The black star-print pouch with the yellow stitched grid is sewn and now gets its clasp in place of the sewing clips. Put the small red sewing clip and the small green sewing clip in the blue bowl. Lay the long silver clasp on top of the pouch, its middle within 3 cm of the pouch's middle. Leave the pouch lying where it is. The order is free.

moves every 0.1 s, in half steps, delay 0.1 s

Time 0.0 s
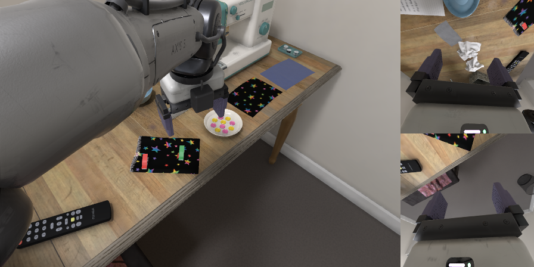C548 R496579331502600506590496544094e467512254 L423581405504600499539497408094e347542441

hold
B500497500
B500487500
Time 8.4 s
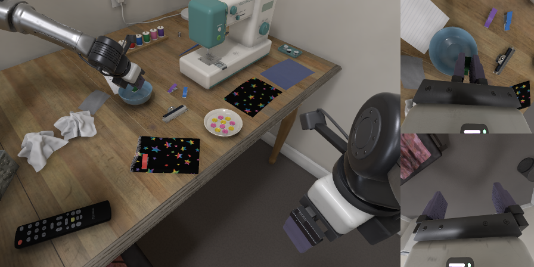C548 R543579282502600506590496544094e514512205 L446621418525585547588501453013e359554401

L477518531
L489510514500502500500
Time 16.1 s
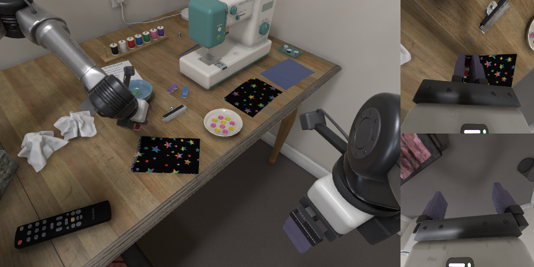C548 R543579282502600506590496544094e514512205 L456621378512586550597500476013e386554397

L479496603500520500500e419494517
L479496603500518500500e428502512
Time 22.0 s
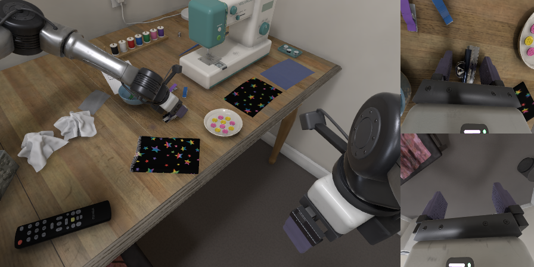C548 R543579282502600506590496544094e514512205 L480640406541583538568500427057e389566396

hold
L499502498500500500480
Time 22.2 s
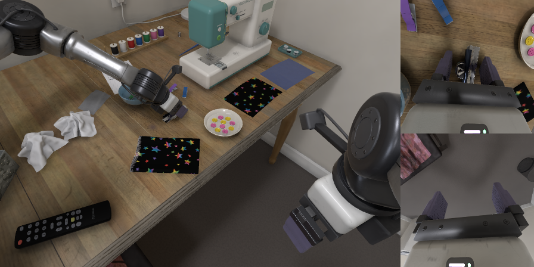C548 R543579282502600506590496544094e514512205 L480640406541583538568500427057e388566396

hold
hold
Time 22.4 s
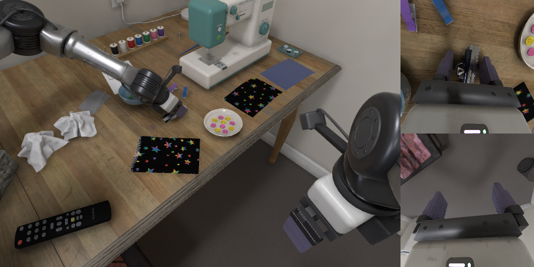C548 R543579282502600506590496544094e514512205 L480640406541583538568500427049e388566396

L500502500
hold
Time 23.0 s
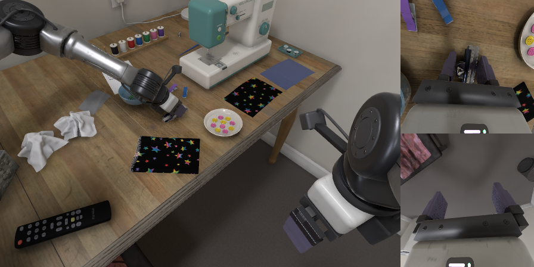C548 R543579282502600506590496544094e514512205 L480640406541583538568500427043e388566396

L499454489
L499442474
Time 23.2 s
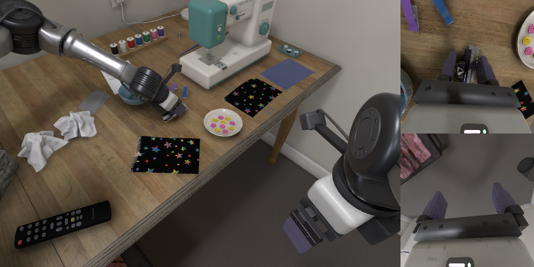C548 R543579281502600506590496544094e514512205 L480637406541583538568500427043e388564397

L497442457e496460500
L497452435
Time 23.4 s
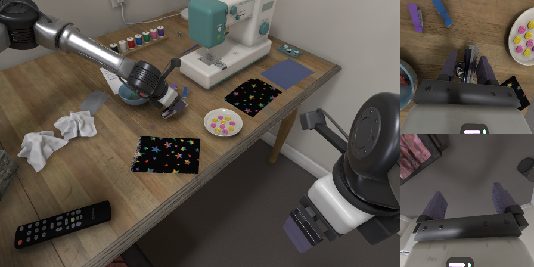C548 R543579282502600506590496544094e514512205 L480631404541583538568500427043e387561397

L496468418
L495482402
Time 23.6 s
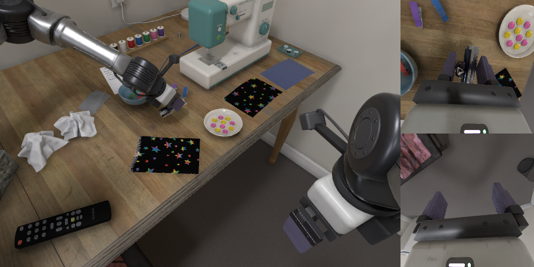C548 R543579282502600506590496544094e514512205 L480626398541583538568500427043e387557397

L495490398
L495498398e536496487
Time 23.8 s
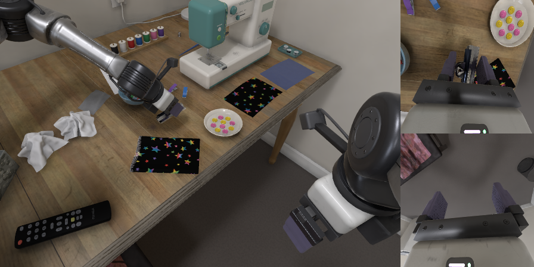C548 R543578282502600506590496544094e514512205 L479624388541583538568500427043e388556396

L496508404e542496482
L496520418e542508482
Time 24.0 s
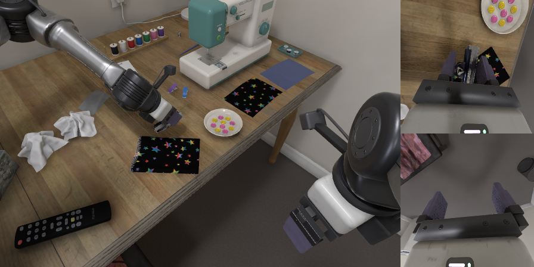C548 R543579282502600506590496544094e514512205 L478623377541583538568500427043e392556395

L495534434
L497528453
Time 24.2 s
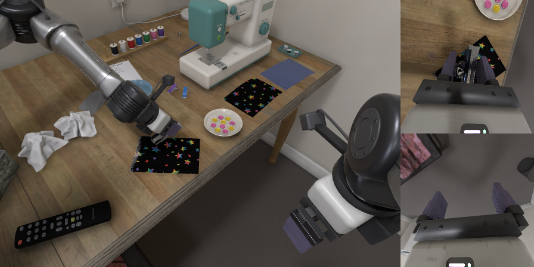C548 R543579282502600506590496544094e514513205 L478625368541583538568500427043e396557393

L500524471
L499510489
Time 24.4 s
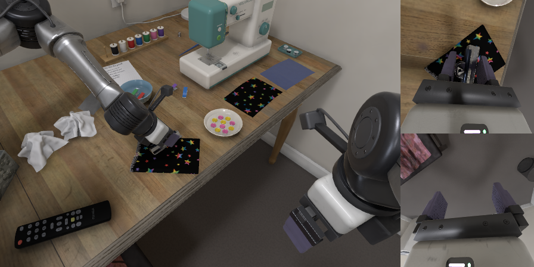C548 R543578282502600506590496544094e514512205 L478629363541583538568500427043e399559392

L498504496
hold
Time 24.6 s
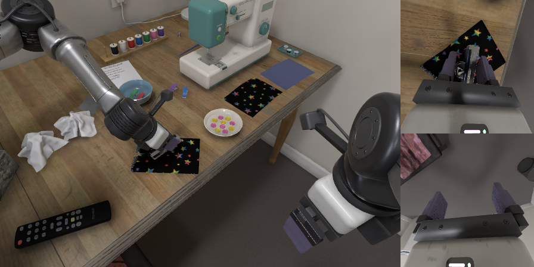C548 R543579282502600506590496544094e514512205 L478630361541583538569500427043e400560391

hold
hold
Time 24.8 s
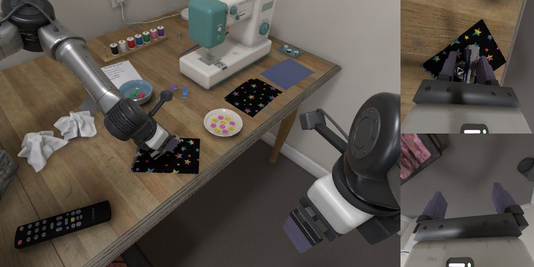C548 R543579282502600506590496544094e514512205 L477630361541583538568500427043e400560391

L500512500
L500524500
L500538500
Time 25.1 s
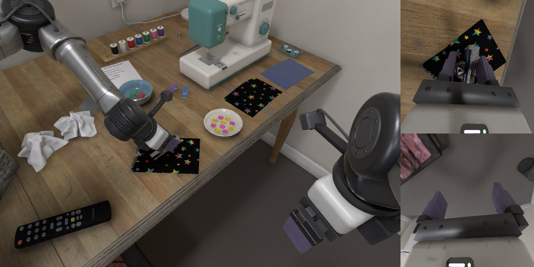C548 R543579282502600506590496544094e514512205 L477631361541583538568500427043e400561391

L500540500
L500534500
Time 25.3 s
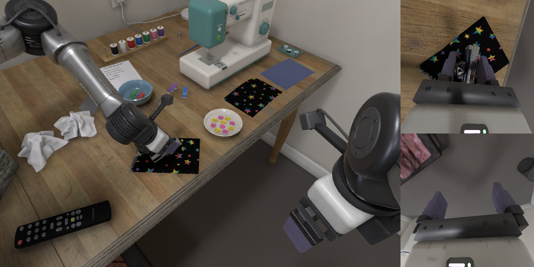C548 R543579282502600506590496544094e514512205 L477634361541583538568500427043e401563391

L500520500500500500515
L500510500e505498497
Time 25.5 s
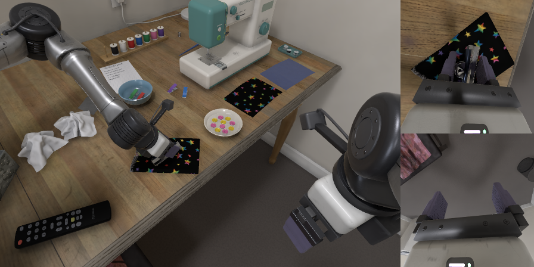C548 R543579282502600506590496544094e514512205 L477638361541583538568500427043e401566391

Le502498499
hold
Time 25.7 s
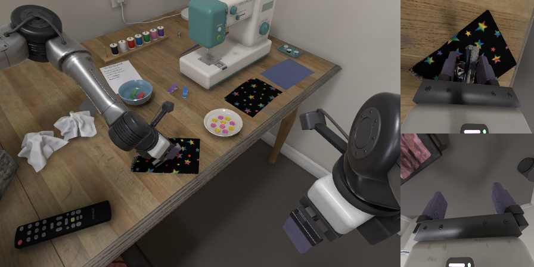C548 R543579282502600506590496544094e514512205 L477639361541583538568500427043e401566391

hold
hold
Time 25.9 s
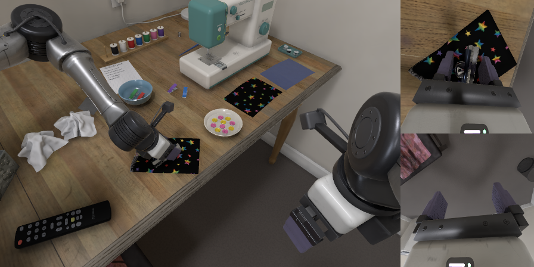C548 R543578282502600506590496544094e514512205 L477639361541583538568500427057e401566391

hold
hold
L501490502
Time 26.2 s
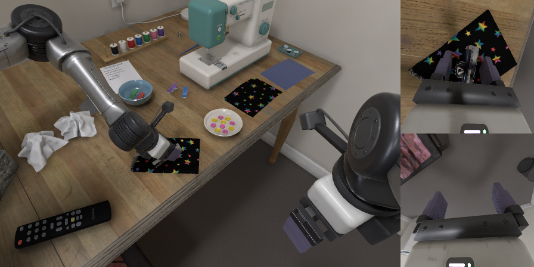C548 R543579282502600506590496544094e514512205 L477639361541583538568500427058e401566391

L498478501
L495460498
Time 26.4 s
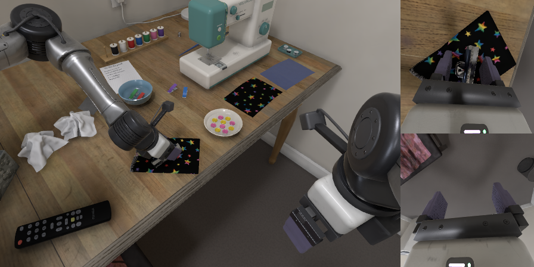C548 R543579281502600506590496544094e514512205 L478638361541583538568500427058e401566391

L488446494e489460505
L477432489e485450505
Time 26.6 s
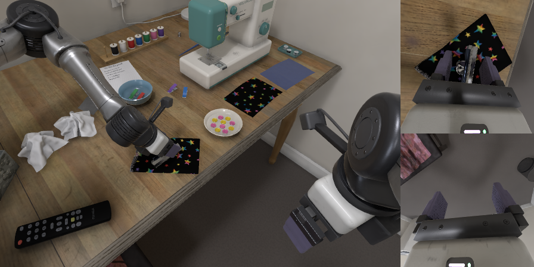C548 R543579282502600506590496544094e514512205 L477634361541583538568500427058e400564391

L464426484e474448510
L452422479e466450512
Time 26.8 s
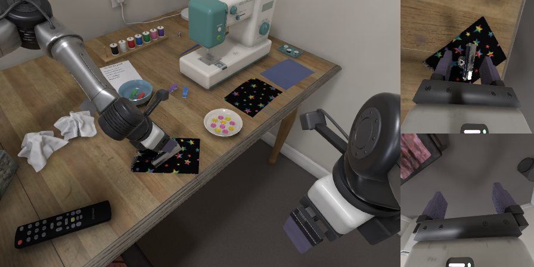C548 R543579282502600506590496544094e514512205 L474626360541583538568500427058e399559392

L447422477e465448510
L447430477e469454504
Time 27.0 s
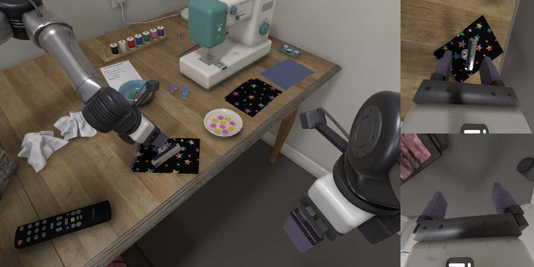C548 R543579282502600506590496544094e514511205 L469618358541583538568500427058e395553393

L452432479e470454503
L464452484
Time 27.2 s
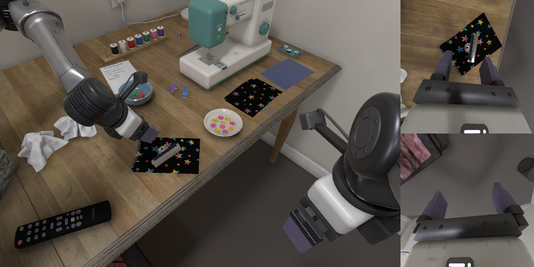C548 R543579282502600506590496544094e514512205 L463611355541583538568500427058e392548394

L477468489
L489486496
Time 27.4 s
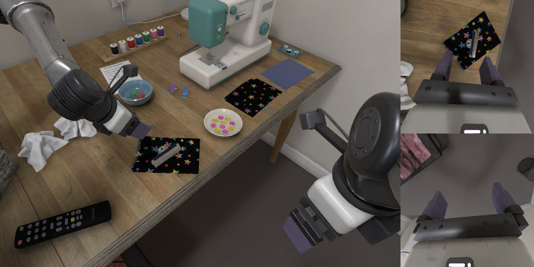C548 R543578282502600506590496544094e514512205 L460606354541583538568500427058e389545394

hold
L500500500
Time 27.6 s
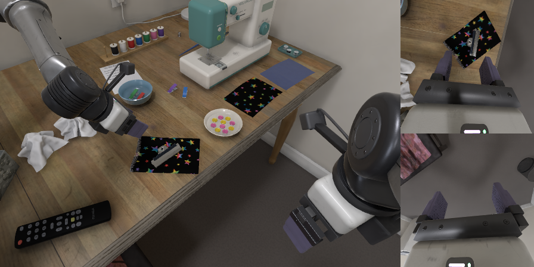C548 R543579282502600506590496544094e514512205 L459605354541583538568500427058e388544394

hold
hold
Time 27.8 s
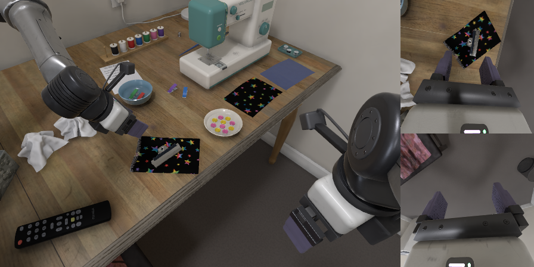C548 R543579282502600506590496544094e514512205 L459605354541583538568500427058e388544394

hold
hold
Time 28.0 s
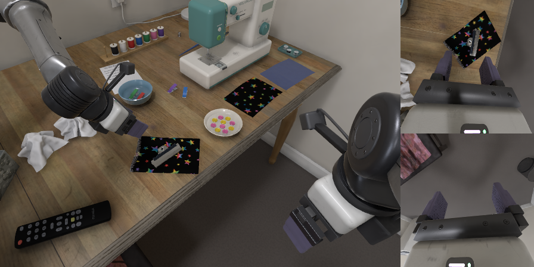C548 R543579282502600506590496544094e514512205 L459605353541583538568500427058e388544394

hold
hold
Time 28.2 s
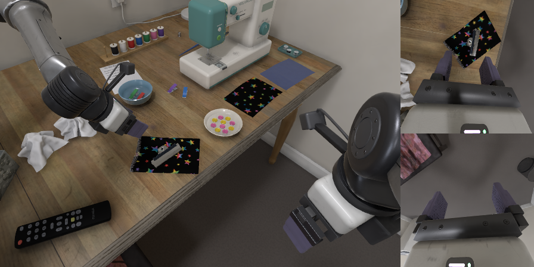C548 R543579282502600506590496544094e514512205 L459605353541583538568500427058e388544394

hold
hold
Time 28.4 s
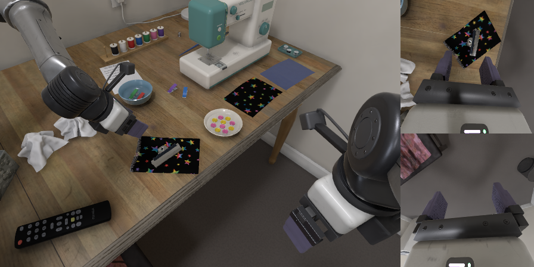C548 R543579282502600506590496544094e514512205 L459605354541583538568500427058e388544394

done
